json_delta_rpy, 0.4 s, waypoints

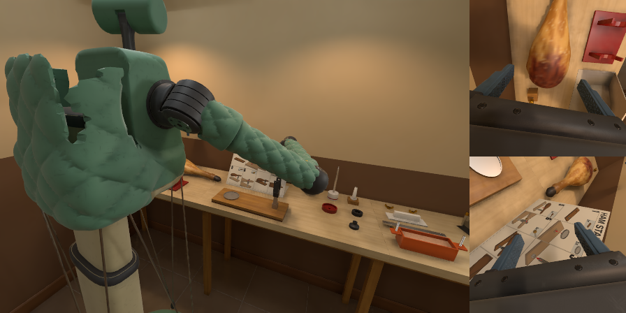R 836 -158 237, -11 79 -61, 24 61 75, 88. L 765 503 301, 0 -6 -100, -100 -3 0, 110. Base. Camera -400 -709 695, 80 50 -32, 54 -84 3

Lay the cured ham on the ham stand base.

{"right": {"position": {"x": -10.9, "y": 116.8, "z": -5.8}, "rotation": {"roll": -10.8, "pitch": -16.9, "yaw": 17.8}, "grip": 0.81}, "left": {"position": {"x": -16.6, "y": 103.6, "z": -104.4}, "rotation": {"roll": -0.7, "pitch": -0.1, "yaw": 1.6}}, "base": {"forward": 0.0, "left": 0.1, "turn_left": 0.0}}
